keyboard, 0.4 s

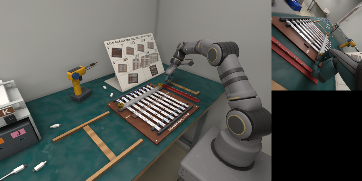R 208 421 785, 0 100 0, -79 0 -61, 0, tips 15 33 90, 16 45 91, 5 37 55. Base. Camera 450, 1 52 85, 100 -2 0

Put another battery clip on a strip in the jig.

> a52 r5 s64 thumb 0 1 -1
